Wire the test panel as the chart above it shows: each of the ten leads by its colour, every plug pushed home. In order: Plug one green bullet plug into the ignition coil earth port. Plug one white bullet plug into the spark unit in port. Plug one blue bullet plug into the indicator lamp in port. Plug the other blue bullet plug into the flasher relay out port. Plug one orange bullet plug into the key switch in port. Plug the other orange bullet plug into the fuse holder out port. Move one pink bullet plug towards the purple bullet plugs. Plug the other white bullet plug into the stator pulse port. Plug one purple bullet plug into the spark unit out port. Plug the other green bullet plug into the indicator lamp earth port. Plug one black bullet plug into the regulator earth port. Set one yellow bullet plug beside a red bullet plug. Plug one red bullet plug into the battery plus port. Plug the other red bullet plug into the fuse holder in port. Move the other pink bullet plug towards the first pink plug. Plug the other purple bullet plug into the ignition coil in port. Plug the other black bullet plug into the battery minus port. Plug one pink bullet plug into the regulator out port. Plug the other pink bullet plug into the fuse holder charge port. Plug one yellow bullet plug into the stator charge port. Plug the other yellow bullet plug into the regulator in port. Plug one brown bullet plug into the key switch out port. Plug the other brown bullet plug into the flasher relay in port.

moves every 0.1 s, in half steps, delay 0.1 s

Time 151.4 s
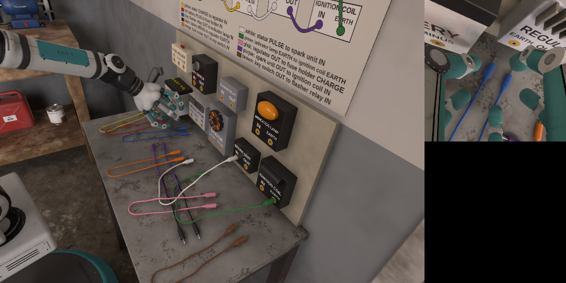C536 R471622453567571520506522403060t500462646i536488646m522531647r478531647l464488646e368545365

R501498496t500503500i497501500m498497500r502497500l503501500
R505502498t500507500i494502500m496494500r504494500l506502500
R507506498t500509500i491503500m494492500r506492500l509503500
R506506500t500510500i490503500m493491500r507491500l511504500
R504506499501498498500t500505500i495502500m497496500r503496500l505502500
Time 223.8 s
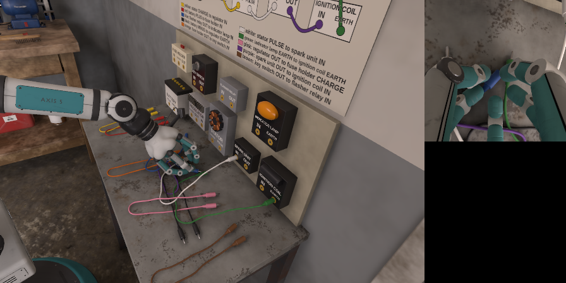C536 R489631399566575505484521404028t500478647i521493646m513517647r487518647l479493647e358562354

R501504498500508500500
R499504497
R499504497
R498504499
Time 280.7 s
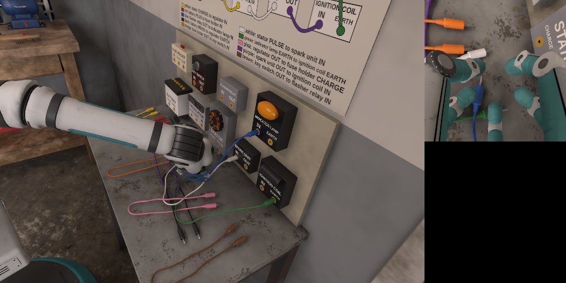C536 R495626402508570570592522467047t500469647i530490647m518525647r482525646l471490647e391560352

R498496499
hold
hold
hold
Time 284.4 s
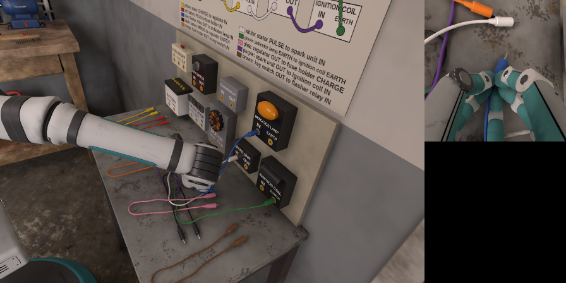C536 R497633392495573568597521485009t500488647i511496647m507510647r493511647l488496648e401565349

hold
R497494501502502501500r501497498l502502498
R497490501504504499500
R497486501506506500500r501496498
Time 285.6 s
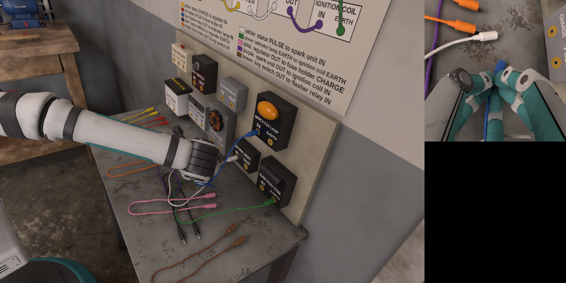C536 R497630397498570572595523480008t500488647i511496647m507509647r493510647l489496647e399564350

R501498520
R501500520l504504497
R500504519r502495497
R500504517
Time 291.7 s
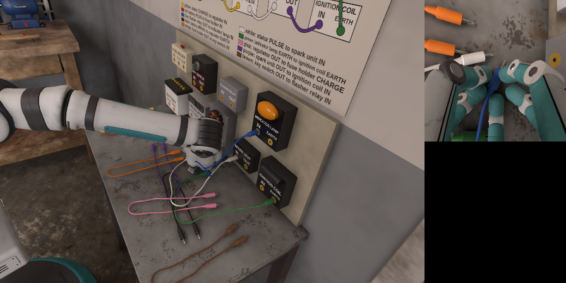C536 R498634410496578563597519483023t500480647i519494647m512516647r491515645l484493645e402566357

Rr495503502l494502502
Rr494503503l493502503
Rr493503503l492502503
Rt500501500i499500500m499499500r494503503l493502503
R497510501t500505500i496501500m497496500r499499502l500502502
R497512501t500506500i495501500r500497501l502502501
Rt500506500i495502500m497496500r500497501
Rt500506500i495502500m497495500r500497502l501503502
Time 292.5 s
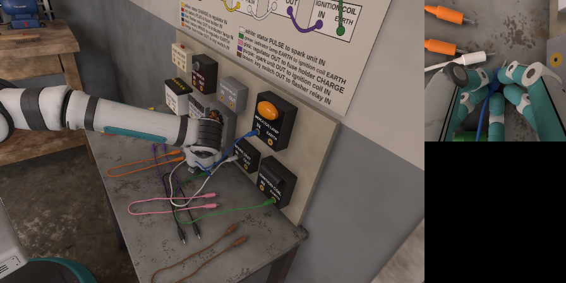C536 R498635410496578563597519483016t500484647i517495647m510514647r493513645l487494645e402566357

Ri495502500m497495500r496502502l496501502
Rt500503498i497501498m497497498r498499500l499502500
Rt500507496i492502496m494493495r502494497l505504497
Rt500510494i488504493m492490492r505490495l509505495
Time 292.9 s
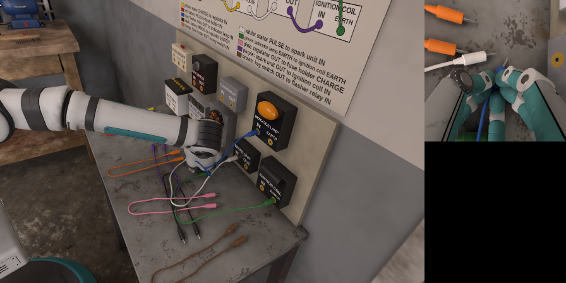C536 R498635410496578563597519483010t500488648i512496647m508510648r495512645l489494645e402566357

Rt500511495i488504494m492490493r505489495l510505495
Ri489504494
R497500501t500506497i494502497m495494496r501494497l505504498
R497496501
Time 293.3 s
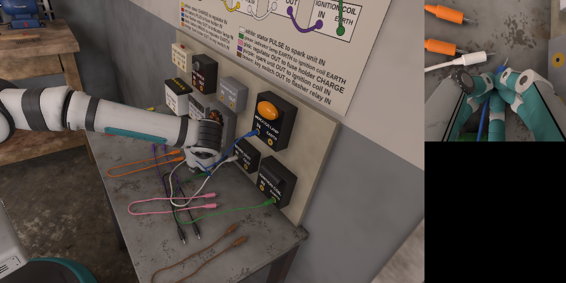C536 R498635410496578563597519483006t500490647i509497646m507508646r496510645l490495645e402566357

R497490501502502501500i494502496r502493497
R496484499504504501500t500507496i492503495m494493495r503491496l507504496
R496484494504508499500t500508496i491503495m493491494r504490495l509504495
R494486494506510500500t500509495i490503494m493491493r505489493l510504494
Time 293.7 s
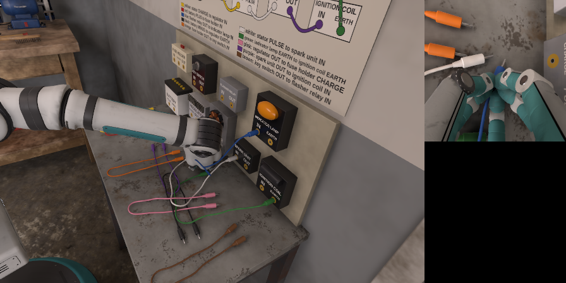C536 R498633410497577564596520481006t500490647i509497646m507509646r495511646l490496646e401566356

R494486494506510500500m493490493
R493486495506510500500
R495488496506510500500t500509495i490504494l510505494
R497488497504510499500
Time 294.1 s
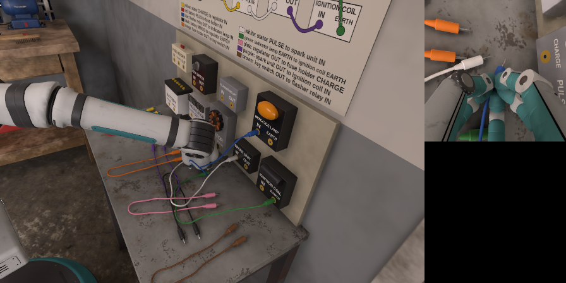C536 R497631409502573568594521475005t500490647i509497646m506508646r495511646l490495646e398563355

R497492497504506499500
R497494497502504501500
hold
hold
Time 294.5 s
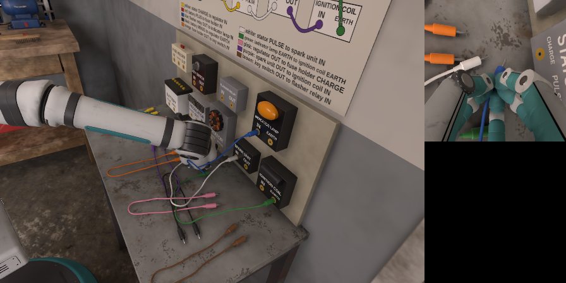C536 R497629408505572569593522471005t500490647i509497646m506508646r495511646l490496646e395561354

hold
R494488498501506498500t500507496i493502496m495494496r503492496l507503496
R493478495503512499500t500508495i491503494m493492494r504490494l509504494
R490464492503518499500t500509495i490503494m493491493r505489494l510505494
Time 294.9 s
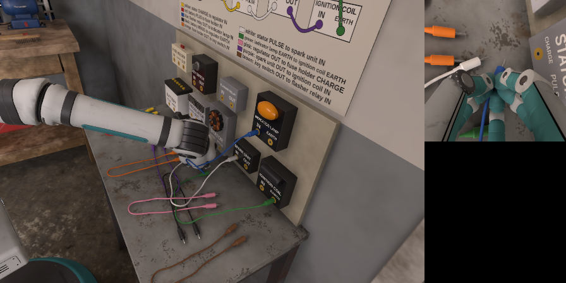C536 R497628408507572569592522468006t500490647i509497646m506508646r495511646l490495646e394560354

R489458490500524500500
R487452489500526500500
R488452491503526499500r505489493
R491454490503526499500
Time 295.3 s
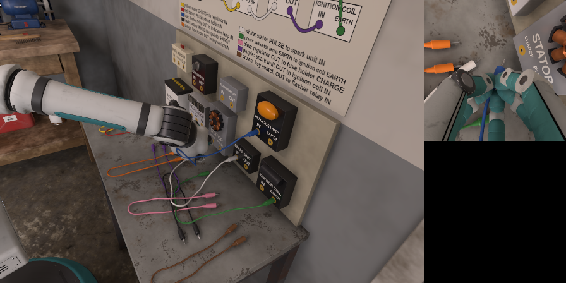C536 R495619406519571568585522453005t500490647i509497645m506508646r495511646l490496646e385555353

R495456492500526500500
R496456492500526500500
R498454493501526498500
R499454491501526498500
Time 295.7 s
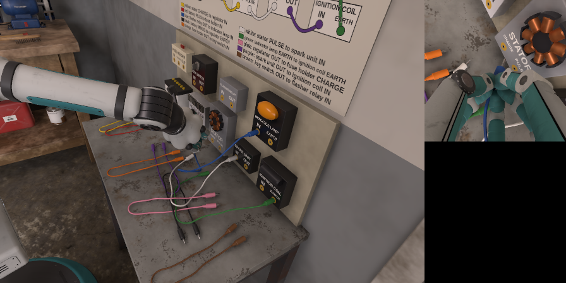C536 R494609405533570563574522437005t500490647i509497645m506508646r495511646l490496646e375551352

R499454491501526498500
R499454491500526500500
R500452489502526501500
R502452490503526499500
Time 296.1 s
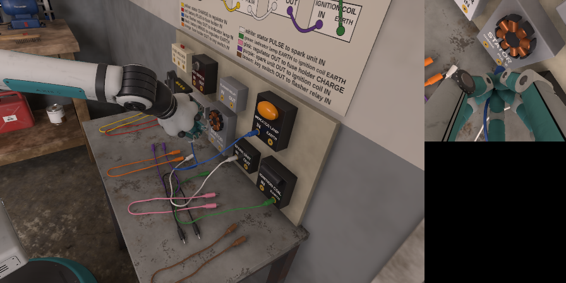C536 R495599403545570556560522423005t500490647i509497645m506508646r495511646l490496646e367549352

R502454490501524498500
R508460490495524496500
R516466491490524492500
R518466492488522491500
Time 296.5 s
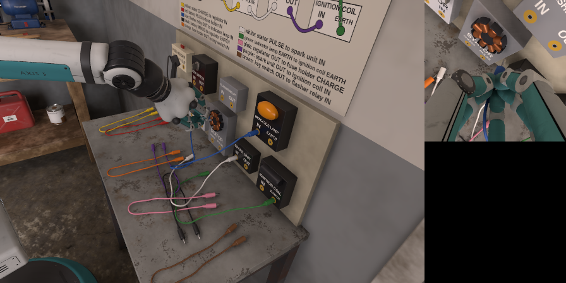C536 R497590400556570545545520413005t500490647i509497645m506508646r495511646l490496646e362548352

R518466492488520491500
R520472497490518492500
R523478502494514494500t500501500i501500501m500500501r498499501l499501501
R521488506t500505500i498501501m498498501r500496501l503502501
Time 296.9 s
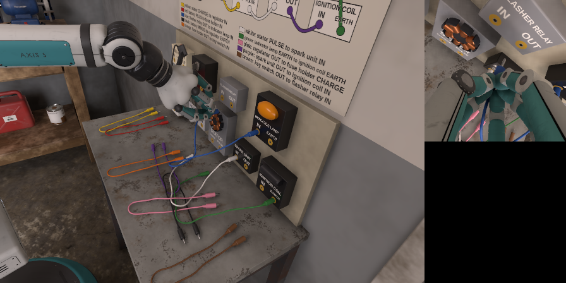C536 R502584399566569531533510406005t500490647i509497646m506508646r495511646l490496646e362548353

R517498506498502499500i497501500m497497500
R509500505t500508499i494502501m495494501r503493499l506503499
Rt500510498i492502501m494492500r505491500l509503500
Rt500510498i491503500m494491498r505490499l509503500
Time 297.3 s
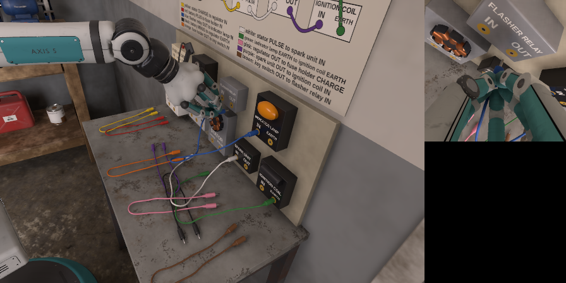C536 R505583400567569528531509405007t500490650i511497650m507509651r494512650l489496649e366549354

Ri490503497m493491496r506488497l511504498
Ri490503496l511504496
Rt500513494i488503495m493489494r507487494l512504494
Rt500516492i484505492m490485491r512485491l516504492
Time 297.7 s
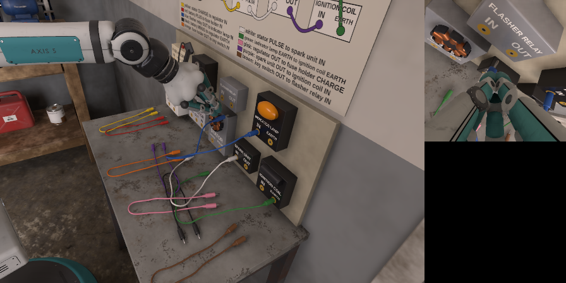C536 R505583400567569529531509405004t500491651i509498651m505509652r493508652l491498651e366549354

Rt500519491i480506489m488481489r514483489l520505489
Rt500518491l520505489
Rt500506497i494501498m497494498r504496498l505501498
Rt500504496
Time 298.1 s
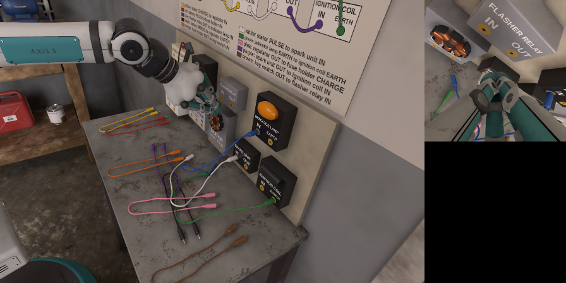C536 R505583400567569529531509405002t500492651i509498651m505508651r494507651l492498651e366549354

hold
Rr505495497
Rt500508496i492503497m496493497r506494497l508502497
Rt500510495i489504495m493490495r509490495l512503495
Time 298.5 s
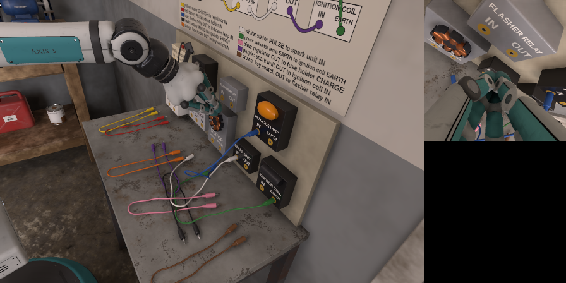C536 R505583400567569529531509405005t500489650i509497651m505508651r493508652l491498652e366549354

Rm493489495
Rm494490495r508491495
Rt500510495i489504495m493490495
hold
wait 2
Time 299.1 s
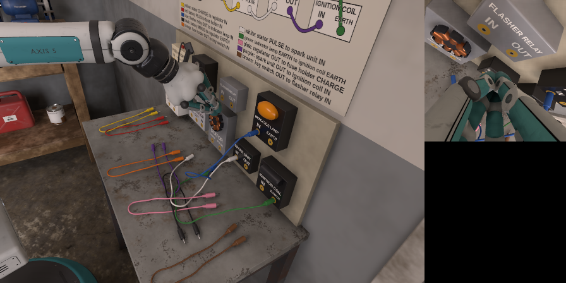C536 R505583400567569529531509405004t500490650i509497651m505508652r494507652l492498651e366549354

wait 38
R492506493504494501500
R485514488507488505500t500509495i490503495m494491495r507492495l509503495
R476524483508484507500t500505496i495501496m497495496r504496496l505501496
R471530481512478509500t500498497i503499497m503503498r500502495l497498497
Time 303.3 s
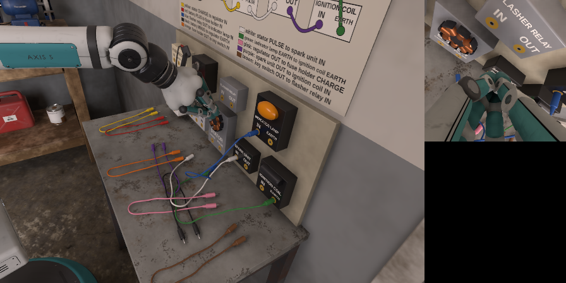C536 R503586399563569535537513408004t500490650i508498651m505509652r493507652l492498651e365549353

R473534480512476509500t500492499i509497498m504504495r497506496l491496498
R479536482510474508500t500491498i510497496m507508497r496508496l490496497
R490542486504472506500t500490498i510497497m507508497r494510498l490497497
R502546488501472503500t500490499i511496499m507510500r493510500l489497499
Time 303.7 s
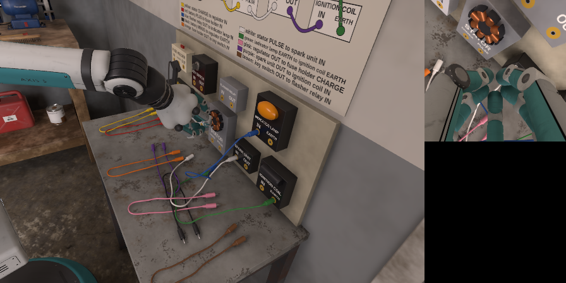C536 R497594396551569551552522417018t500482647i516495647m510513647r491513647l484495647e363548351

R506548489500470500500t500490500i511496500m507510500r492510501l489497500
R507548488500470500500t500489500i512496500m507510500r493510500l488496500
R507546488499472502500t500490500i511497500m506509500r493509500l489496500
R506544489499472502500
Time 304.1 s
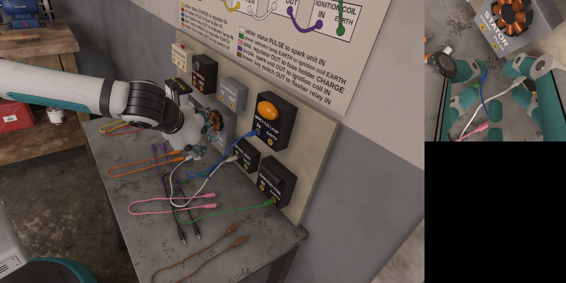C536 R498605394539570561569522431045t500469647i529491647m518525647r482524647l471491646e372550350

R505542491500474500500
R505538491500476500500m501501500r499501500
R503530492500482500500
R501520496500488500500
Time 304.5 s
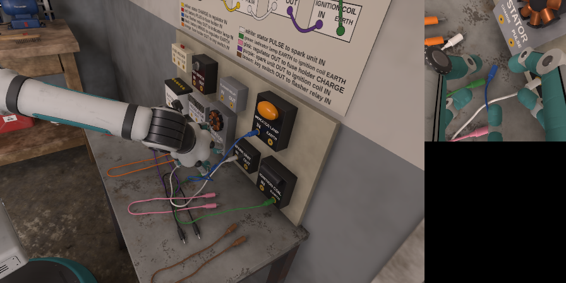C536 R499614392526570566581522445056t500464647i534489647m521529647r479529647l466489647e381554349

R499508497
hold
hold
hold
hold
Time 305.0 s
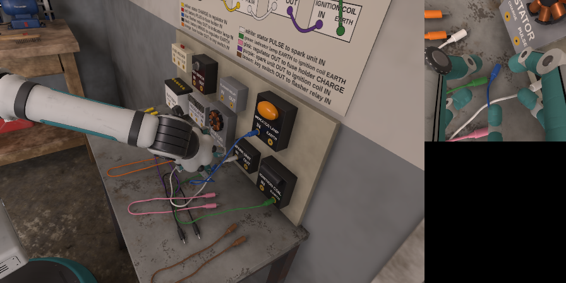C536 R499616392524570567583522448056t500464647i534489647m521529647r479529647l465489647e384555349

R499500502t500504500i496501500m498497500r502497500l503501500
R501504503t500505500i495501500m497496500r503496500l505502500
R504506501t500505500i495501500m497495500r503496500
R506506502503500499500t500505500i495502500m497495500r503496500l505502500
R506508502t500505500i495502500m497496500r503496500l505502500
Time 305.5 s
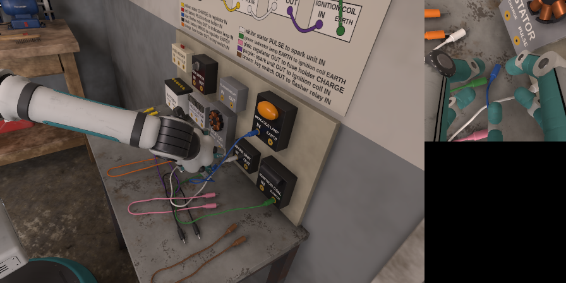C536 R500617392524570567583522448046t500469647i530490647m518525647r481525647l470490647e385555349

R506508502503500499500t500504500i496501500r503496500l505501500
R506506502503500499500t500503499i495502498m496495498r503496498l505501498
R504506501503500499500t500501500i498500500m499498500r501499500l502500500
R504506501503500499500t500504500i496501500m498497500r502497500l503501500
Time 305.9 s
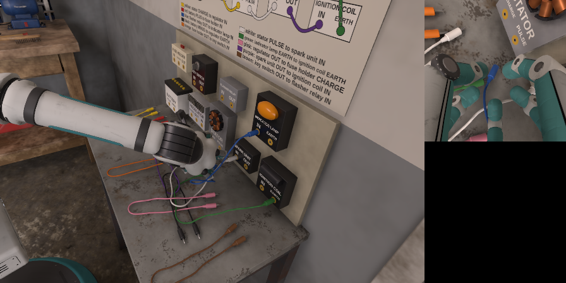C536 R502619393524568569583523449035t500474646i524492646m515520646r485521646l475492646e387556349

R504508501503500499500l503501501
R504508501503500499500t500502499i497501499m498497499r502498499l502501499
R504508501503500499500t500501500i499500500m499499500r501499500l501501500
R504506501503500499500t500502500i498501500m499498500r502498500l503501500
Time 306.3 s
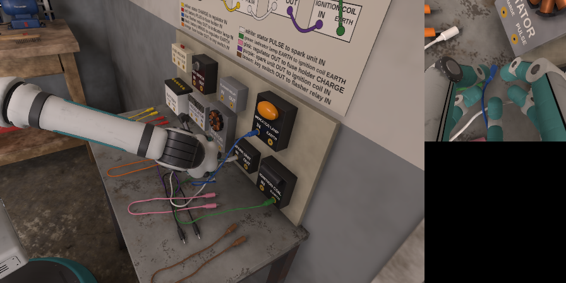C536 R503621393524567570583523449029t500477646i521493646m513518646r486519646l478493646e388557349

R503508503t500502500i496501499m498497499r502497499l504501499
R503508503t500500501i499500500m499499500r500499500l501500500
R501508503503500499500t500501500i499500500m499499500r500499500l501500500
R500508500t500504498i495502498m497496498r503496498l505502498
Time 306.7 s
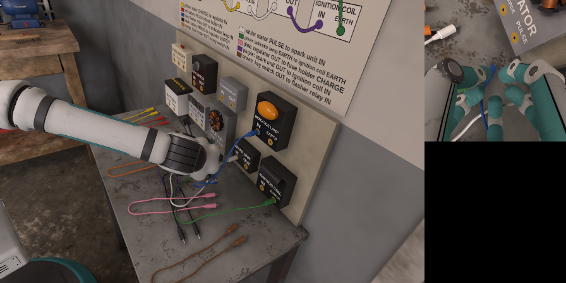C536 R504623394525566571583523449026t500478647i519493646m512516646r488517646l480493646e390558349

R500508500t500501500i500501500m500499500r501500500l500501500
R499508502i501500501m501501501r500501501l499500501
R499510502m502503501
R497510501m501503501
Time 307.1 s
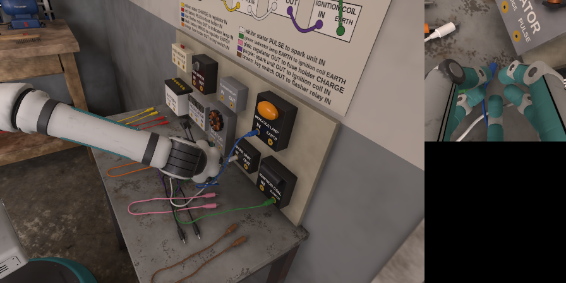C536 R505626395525566571583523450023t500480647i519494646m511515646r489516646l481494646e390558349

R497510501
R499510502
R499512502m499502501
R497512501
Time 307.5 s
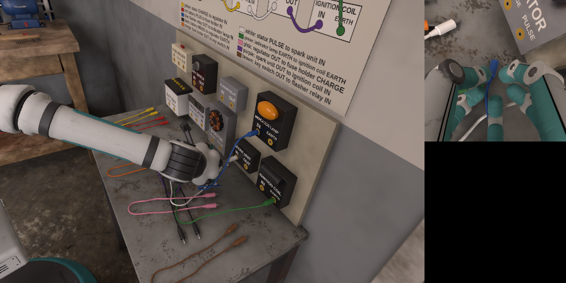C536 R505628395525565571583523449025t500479647i519494647m514516647r488517647l480494647e391558349

R497512501m497503500
R500498500500500500500
Rm494502499
hold
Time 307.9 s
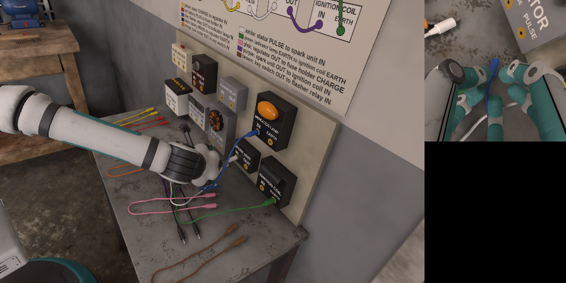C536 R505628395526565571583522449026t500479647i519494647m514516647r488517647l480494647e391558349

Rm496502500
Rm496502500
hold
Rm496502500
R498502499498500499500m495503500
R496502499496498494500
